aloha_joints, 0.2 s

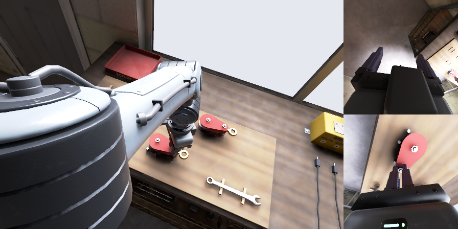R joints 43 116 -77 97 -58 15 154, 178 -704 80, 0 0 -100, 97 24 0, 12. L joints 129 -3 -115 66 -84 46 153, 527 -7 349, 0 0 -100, 0 -100 0, 94. Torso joints 547. Camera -86 -631 632, 57 -10 -82, -5 -99 9
[2.253, -0.058, -2.009, 1.153, -1.459, 0.807, 2.671, 1.00, 0.751, 2.019, -1.337, 1.685, -1.009, 0.261, 2.687, 0.13, 0.547]

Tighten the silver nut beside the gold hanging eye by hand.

[2.253, -0.058, -2.009, 1.153, -1.460, 0.807, 2.671, 1.00, 0.751, 2.019, -1.337, 1.685, -1.009, 0.261, 2.688, 0.29, 0.547]
